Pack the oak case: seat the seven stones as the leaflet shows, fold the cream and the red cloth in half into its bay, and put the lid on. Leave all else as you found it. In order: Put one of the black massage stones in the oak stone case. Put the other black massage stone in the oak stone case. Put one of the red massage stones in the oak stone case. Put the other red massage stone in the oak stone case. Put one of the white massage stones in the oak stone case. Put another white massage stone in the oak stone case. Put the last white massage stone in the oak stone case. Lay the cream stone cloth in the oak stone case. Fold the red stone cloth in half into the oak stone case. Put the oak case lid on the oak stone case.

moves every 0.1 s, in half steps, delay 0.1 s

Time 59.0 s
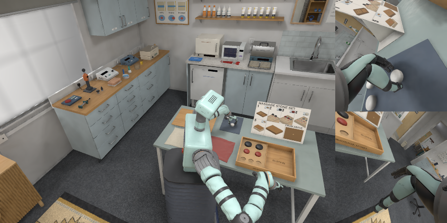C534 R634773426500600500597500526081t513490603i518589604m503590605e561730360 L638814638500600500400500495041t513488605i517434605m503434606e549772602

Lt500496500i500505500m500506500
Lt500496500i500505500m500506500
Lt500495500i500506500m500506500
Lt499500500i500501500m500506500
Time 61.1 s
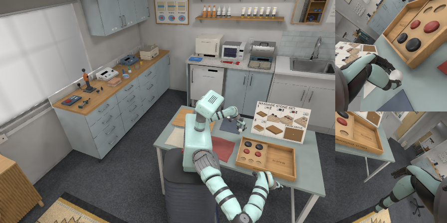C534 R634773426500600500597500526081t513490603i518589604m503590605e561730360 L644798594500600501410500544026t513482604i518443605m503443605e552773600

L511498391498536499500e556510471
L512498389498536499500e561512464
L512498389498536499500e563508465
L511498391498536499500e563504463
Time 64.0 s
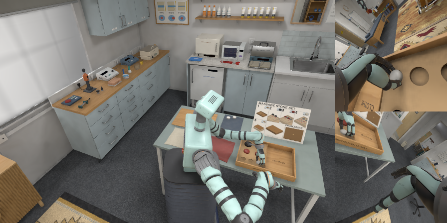C534 R634773426500600500597500526081t513490603i518589604m503590605e561730361 L655810513500600500481500598027t514483605i518442605m503443605e586777566

Lt500502500i500498500m500498500
L496496498t500502500i500498500m500497500
L496490498t500505500i500493500m500493500
L497466501t500507500i500490500m500490500
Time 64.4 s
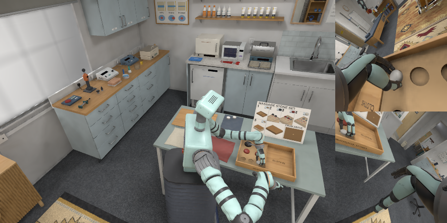C534 R634773426500600500597500526081t513490603i518589604m503590605e561730360 L655810513500600500481500598032t514485605i518440605m503441605e586777566

L496444509500498500500t499505500i500492500
L496444531500488500500
L497458554500476500500m501498500
L496478571500468500500e480500539
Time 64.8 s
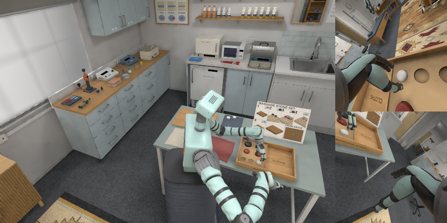C534 R634773426500600500597500526081t513490603i518589604m503590605e561730360 L655799518500600499475501597047t513491605i518431605m503431605e587775571

L494492583502466501500e469506538
L492498587502464501500
L495500586500464500500
L496500584500464500500
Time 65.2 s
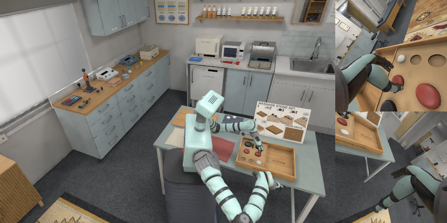C534 R634773426500600500597500526081t513490603i518589604m503590605e561730360 L654798537500600500450501587048t513491605i518431605m504431605e580776581

L495500586502464501500e472498527
L495498586502464501500e472498522
L493498585502462501500e475496521
L493498585503462499500e477496520
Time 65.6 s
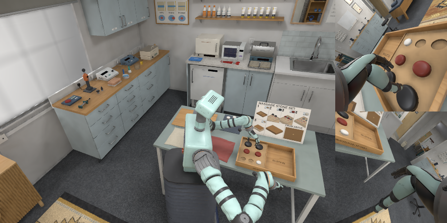C534 R634773426500600500597500526081t513490603i518589604m503590605e561730360 L654798556500600499428500570048t513491605i518431605m504431605e571776588

L496498584501464498500e483496518
L495498586500464500500e486494516
L495498586502464501500
L494500583503464499500
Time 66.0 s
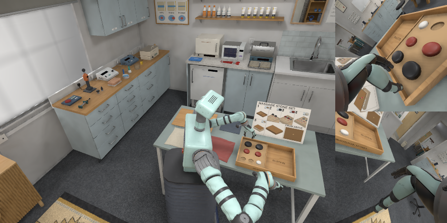C534 R634773426500600500597500526081t513490603i518589604m503590605e561730360 L653798576500600499412500547048t513491605i518431605m504431605e563775593

L494500583503464499500
L493498585502464501500
L495498586500462500500e506494505
L495498586503462499500e510496502
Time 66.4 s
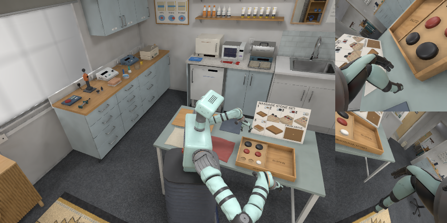C534 R634773426500600500597500526081t513490603i518589604m503590605e561730360 L653798595500600500402500521048t513491605i518431605m504431605e558773598

L494498583503464499500e514492504
L494496583502464501500e519488507
L493496585502464501500
L494498583503464499500
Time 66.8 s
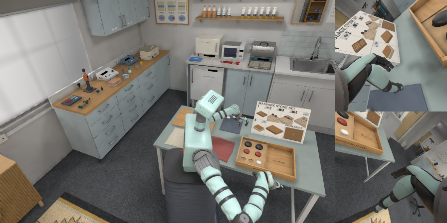C534 R634773426500600500597500526081t513490603i518589604m503590605e561730360 L652798615500600500400500493048t513491605i518431605m504431605e557772599

L496498584501462498500
L496496584500462500500
L494496583502464501500
L494498583503464499500
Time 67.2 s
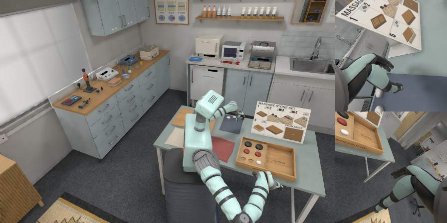C534 R634773426500600500597500526081t513490603i518589604m503590605e561730360 L652798634500600499406499466048t513491605i518431605m504431605e559769602

L495498582503464499500
L493496581503464499500
L494496579502462501500
L493500576502462501500
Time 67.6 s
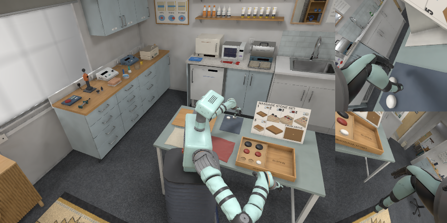C534 R634773426500600500597500526081t513490603i518589604m503590605e561730360 L651798654500600499419500441048t513491605i518431605m504431605e564764604

L493508567503466499500
L493530543503478499500
L492546516
L494532499
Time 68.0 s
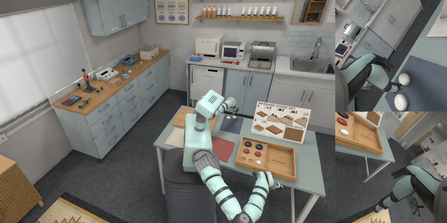C534 R634773426500600500597500526081t513490603i518589604m503590605e561730360 L651802667500600499432499426048t513491605i518431605m504431605e572758606

hold
hold
hold
hold
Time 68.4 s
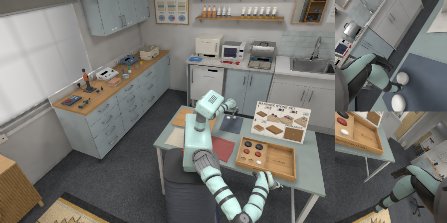C534 R634773426500600500597500526081t513490603i518589604m503590605e561730360 L651806668500600500433500426048t513491605i518431605m504431605e573758605

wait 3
L494514489t500495500i500505500m500505500
L493532488
L493530488t500495500i500505500m500505500
L493520488t500496500i500505500m500505500
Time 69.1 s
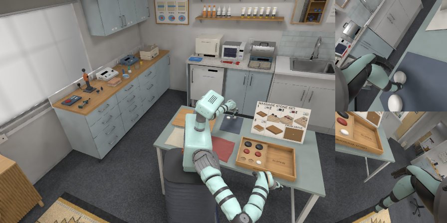C534 R634773426500600500597500526081t513490603i518589604m503590605e561730360 L651810667500600500433500426041t513488605i518434605m504434605e574758604

L490508489t500496500i500505500m500505500
Lt500496500i500506500m500505500
Lt500496500i500503500m500505500
Lt500495500i500499500m500505500
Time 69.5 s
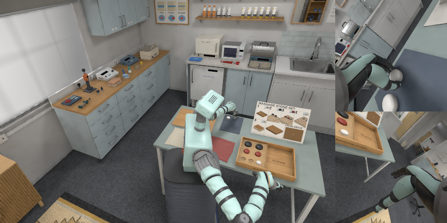C534 R634773426500600500597500526081t513490603i518589604m503590605e561730360 L651814667500600500433500426032t513484605i518439606m504439605e575759604

Lt500499500i500501500m499500500
Lt500493499i499506499m500502499
Lt501488497i499510498m500504498
L492490489t501485496i499510497m500505498
L493466490t501484496i500511497m500506498
